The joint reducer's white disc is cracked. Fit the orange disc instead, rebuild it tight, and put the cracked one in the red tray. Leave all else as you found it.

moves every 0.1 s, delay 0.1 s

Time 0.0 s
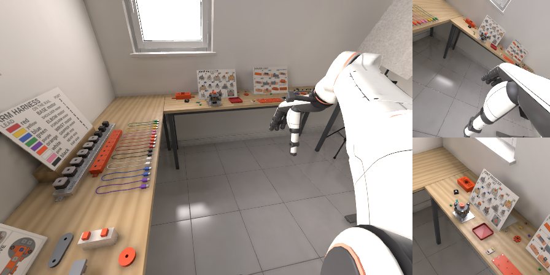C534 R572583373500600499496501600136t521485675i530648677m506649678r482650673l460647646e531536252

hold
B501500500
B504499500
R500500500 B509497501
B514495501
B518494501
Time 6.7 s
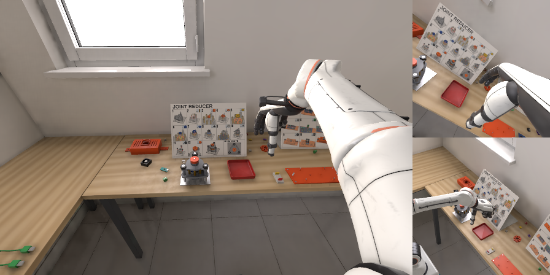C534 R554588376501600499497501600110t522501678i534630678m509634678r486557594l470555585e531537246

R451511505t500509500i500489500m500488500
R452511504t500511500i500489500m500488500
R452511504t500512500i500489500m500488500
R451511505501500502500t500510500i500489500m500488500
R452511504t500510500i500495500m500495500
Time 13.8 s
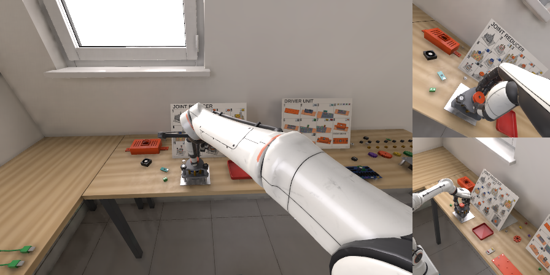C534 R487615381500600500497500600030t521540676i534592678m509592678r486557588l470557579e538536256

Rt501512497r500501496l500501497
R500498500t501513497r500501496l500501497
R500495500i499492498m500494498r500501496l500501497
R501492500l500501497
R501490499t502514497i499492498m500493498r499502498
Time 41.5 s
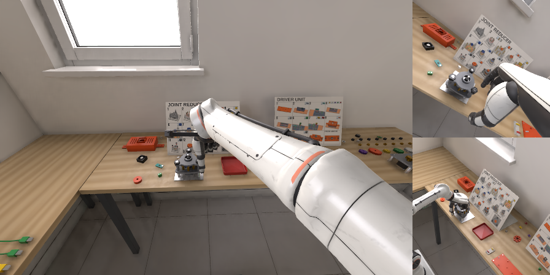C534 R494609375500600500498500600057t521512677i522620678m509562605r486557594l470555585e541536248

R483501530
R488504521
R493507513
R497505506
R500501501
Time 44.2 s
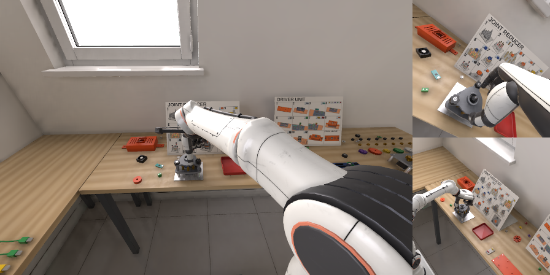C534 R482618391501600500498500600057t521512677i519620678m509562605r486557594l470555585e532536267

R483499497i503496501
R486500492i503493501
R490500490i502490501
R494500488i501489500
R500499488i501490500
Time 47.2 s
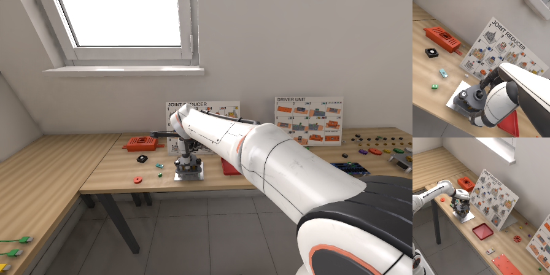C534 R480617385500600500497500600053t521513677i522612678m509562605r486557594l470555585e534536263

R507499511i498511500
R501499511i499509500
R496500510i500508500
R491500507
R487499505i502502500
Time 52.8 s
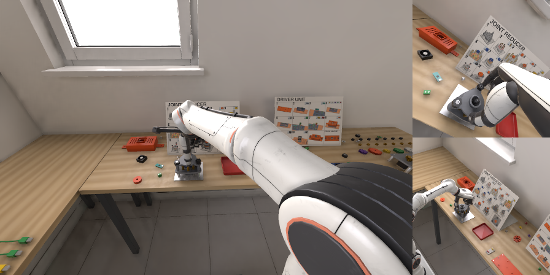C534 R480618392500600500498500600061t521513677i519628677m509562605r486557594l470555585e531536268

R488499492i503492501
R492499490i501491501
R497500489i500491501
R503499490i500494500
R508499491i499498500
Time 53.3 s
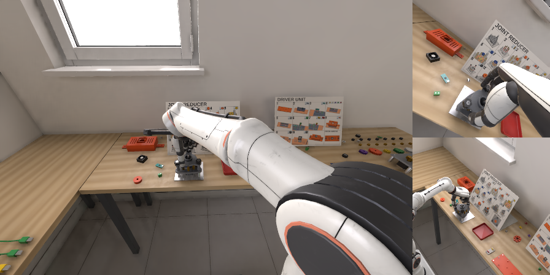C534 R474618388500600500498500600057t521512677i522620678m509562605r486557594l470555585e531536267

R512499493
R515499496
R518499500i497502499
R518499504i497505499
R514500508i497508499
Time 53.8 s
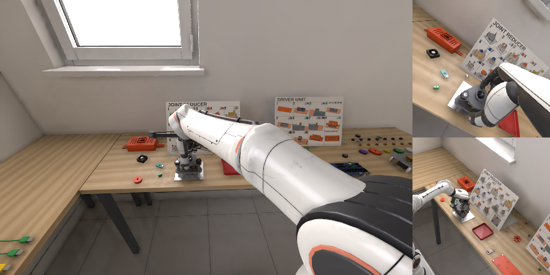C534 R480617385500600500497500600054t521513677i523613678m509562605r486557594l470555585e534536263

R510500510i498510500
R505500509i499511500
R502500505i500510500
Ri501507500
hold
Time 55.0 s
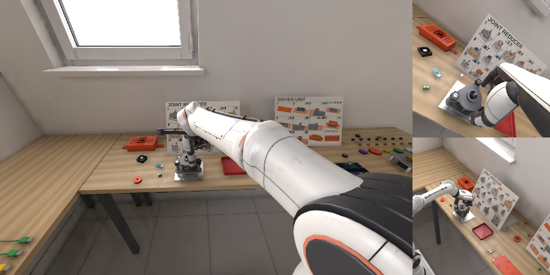C534 R484617389500600500498500600059t521512677i522623678m509562605r486557594l470555585e534536264

R502487499
R502487499
R499489495
R495490488
R489493478
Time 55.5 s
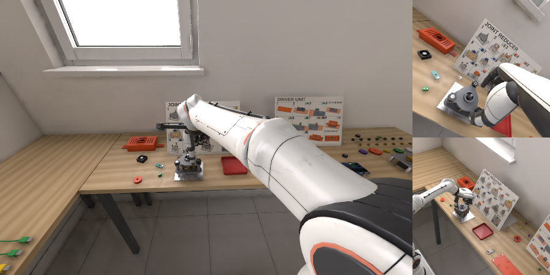C534 R485611388500600500498500600058t521512677i522621678m509562605r486557594l470555585e535535262

R484496468
R483499464
R484500466
R487502473
R492506482
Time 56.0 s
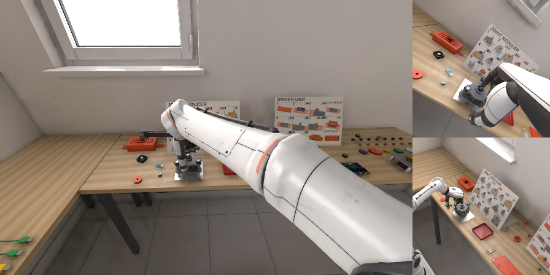C534 R477610372500600501498499600058t521512677i522621678m509562605r486557594l470555585e540536254

R496507491
R499504496
hold
hold
hold
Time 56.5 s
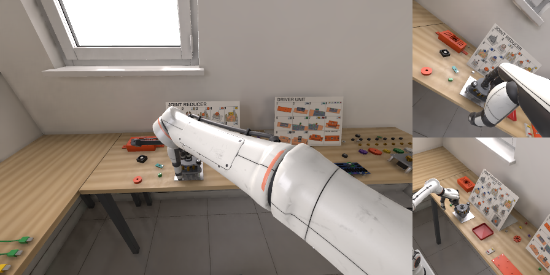C534 R474612367500600501498499600058t521512677i522621678m509562605r486557594l470555585e542536252

hold
hold
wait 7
R501505500
R502511500
R502512500
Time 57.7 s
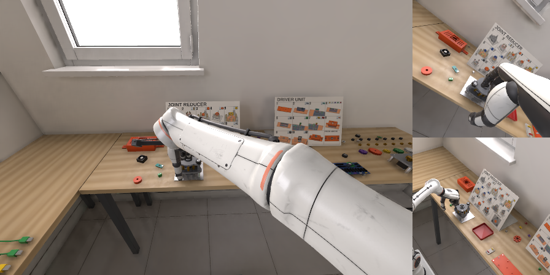C534 R474614367500600500498500600058t521512677i522621678m509562605r486557594l470555585e541536253

R501509500
R499506500
R496503500
R493501503
R492500507
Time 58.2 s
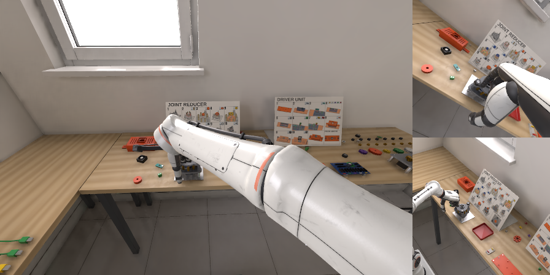C534 R473618368500600500498500600058t521512677i522621678m509562605r486557594l470555585e541536254

R489499507
R487499506
R489499503i503500501
hold
Ri503493501
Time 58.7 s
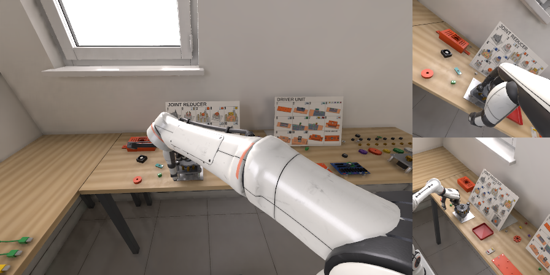C534 R469617371501600500499500600060t521512677i520627678m509562605r486557594l470555585e537535258

Ri503491501
Ri502489501
Ri502488501
Ri502487501
Ri502486500
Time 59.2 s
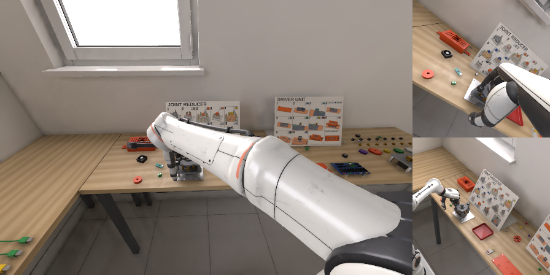C534 R468617371500600501498499600060t521512677i521626678m509562605r486557594l470555585e537535258

Ri501485500
Ri501484500
Ri501484500
Ri502483500
hold
Ri502482499
R496500495i502481499
R490500494i502480499
R487500491i502479499
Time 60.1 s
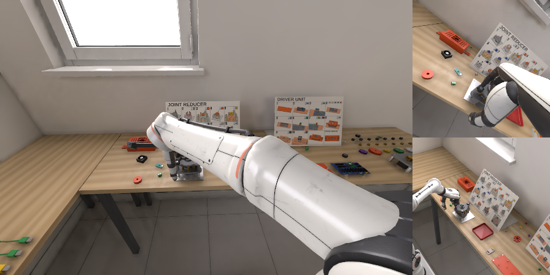C534 R468617371500600501498499600059t521512677i521624678m509562605r486557594l470555585e537535258

R488500488
R494500487i500480499
R500500488
R504499490i498510501
R508499491i498515501
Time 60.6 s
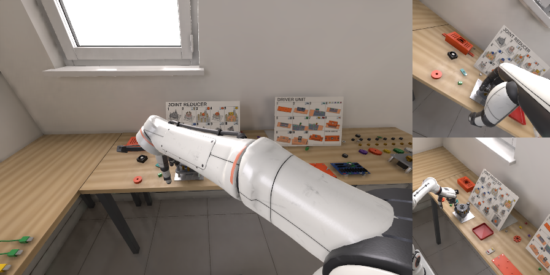C534 R463618367500600501498499600049t521512677i523603677m509562605r486557594l470555585e537535259

R512499493i499514501
R514499497i500507500
R516499501i499507500
R516499504i498508500
R513500508i498509500
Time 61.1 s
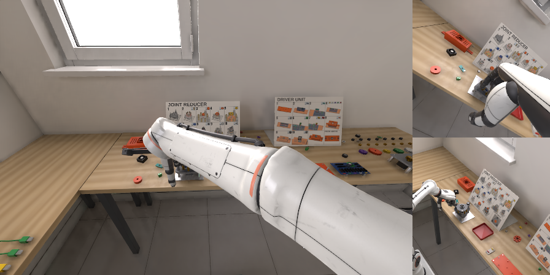C534 R469617364500600500497500600054t521513677i523614678m509562605r486557594l470555585e541536254

R510500511i498511500
R504500512i499511500
R498500511i500509500
R492500509
R488499506
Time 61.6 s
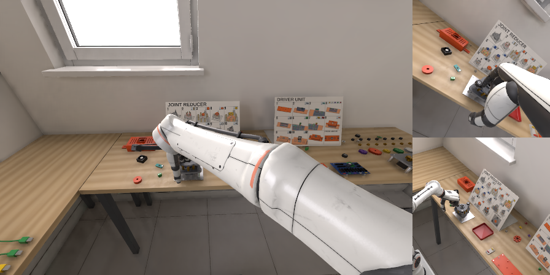C534 R472618368500600500498500600059t521512677i520624678m509562605r486557594l470555585e539536255

R486499503i502499500
R484499499i502496500
R485500495i503493500
R488499492i502491500
R493499490i502490500
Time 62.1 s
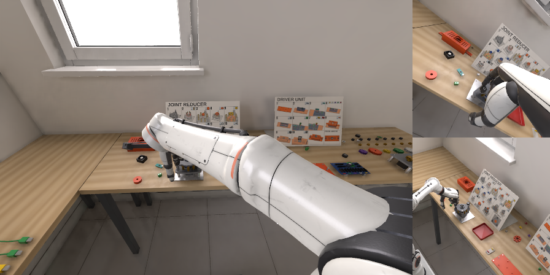C534 R465618370501600500498500600062t521512677i521629677m509562605r486557594l470555585e536535259

R498499489i501490500
R504500489i500493500
R509499491
R512499493i499501501
R515499496i498503501
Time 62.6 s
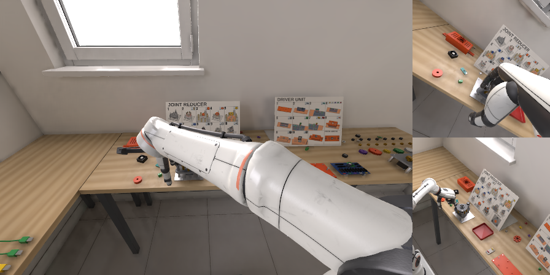C534 R464617365500600501497499600056t521512677i523617678m509562605r486557594l470555585e539536257

R517500501i497505501
R516500505i497506500
R514500508i497508499
R510499511i498510499
R504499512i499510499
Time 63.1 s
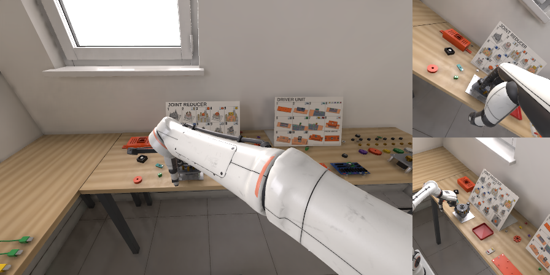C534 R471618365500600500497500600054t521513677i521614678m509562605r486557594l470555585e541536253

R498500511i500508500
R493500508
R489499506i501502500
R486499503i502500500
R484499499i503497500
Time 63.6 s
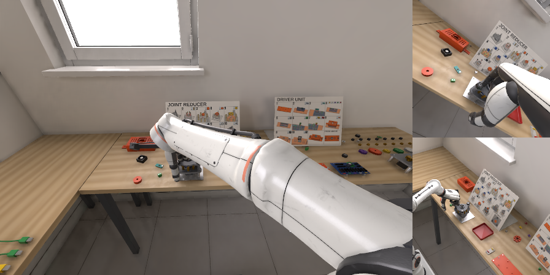C534 R470618370500600500498500600060t521513677i519627678m509562605r486557594l470555585e538536257

R485500495i503493501
R488500492i503491501
R493500490i502489501
R498499488i501490500
R504499489i500493500
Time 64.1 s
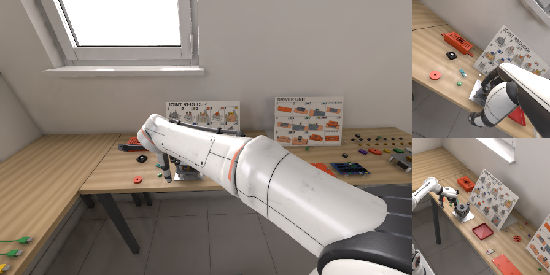C534 R463618368501600501498500600059t521512677i523623678m509562605r486557594l470555585e536535259

R509499491i499498500
R512500494i499502500
R516499496i498503500
R518500501i497505500
R516500505i497507500
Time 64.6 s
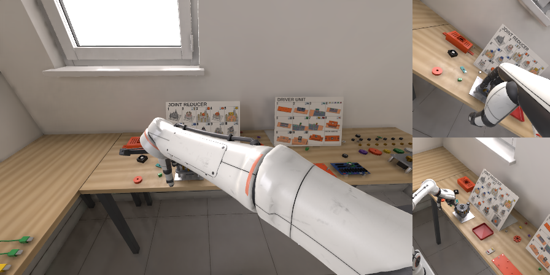C534 R467617364500600501497499600055t521513677i523615678m509562605r486557594l470555585e541536255

R513500508i497509500
R509500510i498511500
R505499509i499511499
Ri500509499
Ri501504499
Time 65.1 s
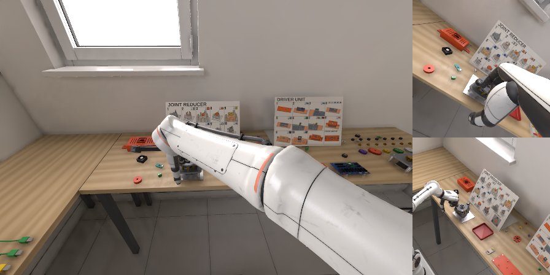C534 R473617367500600500498500600058t521513677i520622678m509562605r486557594l470555585e541536254

R501499500
Ri501499500
hold
Ri501497501
R499500502
R496500506i501496501
R493500508i502497500
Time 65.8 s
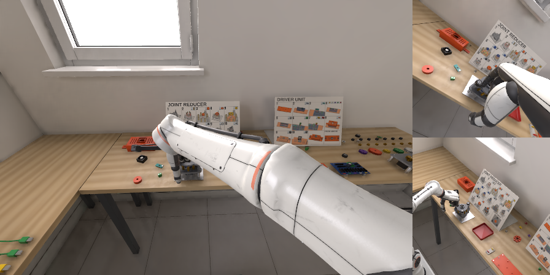C534 R472618368500600500498500600058t521512677i520622678m509562605r486557594l470555585e540536254

R488500507
R484500503i503498500
R482499498
R485500494i503491501
R488500491i503489501
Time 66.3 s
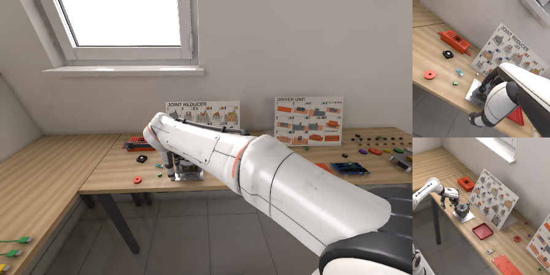C534 R466617370501600500498500600061t521512677i522627678m509562605r486557594l470555585e536535259

R493500489i501488501
R498500488i500491500
R504499489i499498500
R509499491i498504500
R512499494i498505500
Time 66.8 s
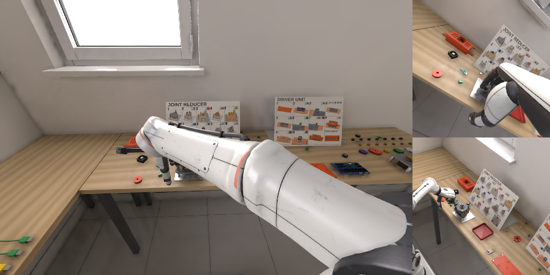C534 R464617365500600501498499600055t521512677i523615678m509562605r486557594l470555585e538536258

R515500497
R518500501i497505499
R518499505i497507499
R514500508i498509499
R509500510i498511500
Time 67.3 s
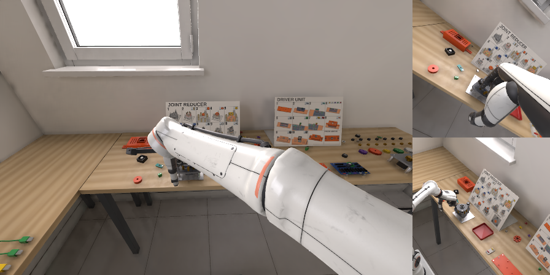C534 R471617365500600500497500600054t521513677i521614678m509562605r486557594l470555585e541536253

R503500511i499511500
R498500512i500509500
R493500509
R489499506i502501500
R486499503i502499500
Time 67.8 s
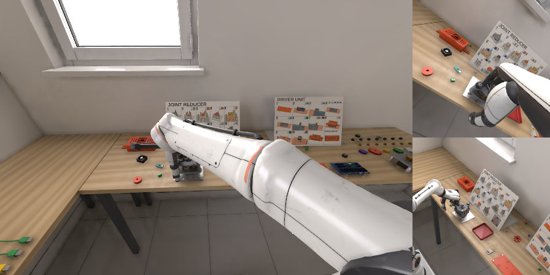C534 R470618370500600500498500600060t521513677i519626678m509562605r486557594l470555585e539536256

R484499499i503496500
R486500495i503493501
R489500492i502491501
R493500490i501490501
R498500488i500490500
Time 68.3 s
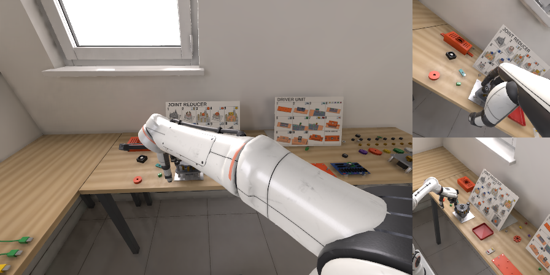C534 R463617369501600501498499600060t521512677i522625678m509562605r486557594l470555585e536535260

R504499489i500493500
R509498491i500498500
R512499494i499502500
R516500497
R518500501i497504500
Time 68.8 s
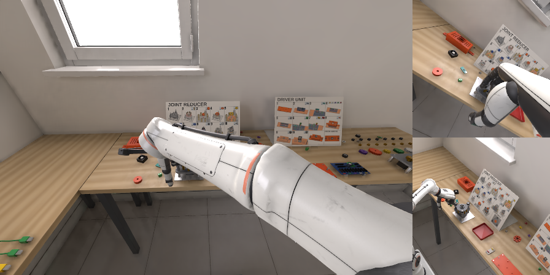C534 R466617364500600501497499600055t521513677i524615678m509562605r486557594l470555585e540536256

R517500504i497507500
R513500508i497509500
R510500511i498511500
R505500509i499511499
R502500505i500510499
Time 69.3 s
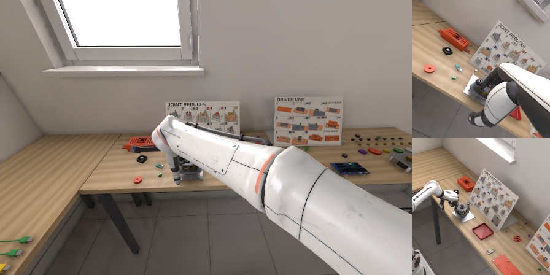C534 R473617367500600500498500600057t521513677i520620678m509562605r486557594l470555585e541536253

hold
Ri501501500
Ri501499500
Ri501498501
Ri501497501
R502499500i501496501
R504497499i501495500
R505494499i501496500
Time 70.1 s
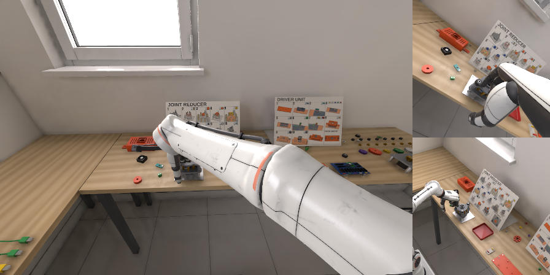C534 R473617367500600500498500600058t521512677i521623678m509562605r486557594l470555585e540536254

R504489500
R502487500
R501487500
R501491500
hold
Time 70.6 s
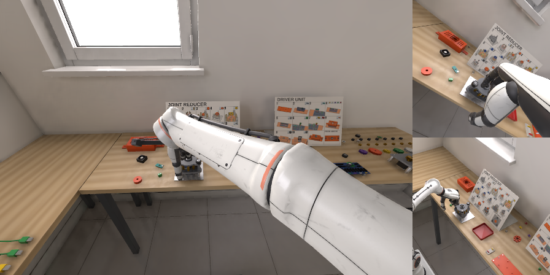C534 R474612367500600500498500600057t521512677i522620678m509562605r486557594l470555585e541536252

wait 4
R501500500
hold
hold
hold
Rt500499500i500502500m500500502
Rt500493501i503510501m499502519
Rt500483501i507520501m498519549
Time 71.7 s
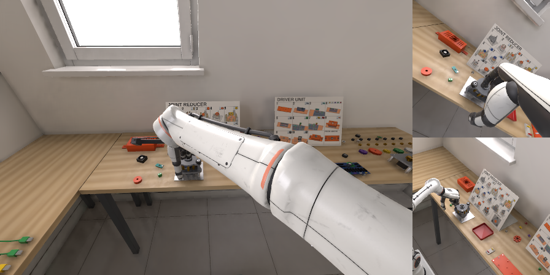C534 R474612367500600500498500600058t521512677i522621678m509562607r486557594l470555585e541536253

Rt500476499i509520500m499562566
Rt500480497i509517498m501574549
Rm502564521
Rm502533503
Rm501514500
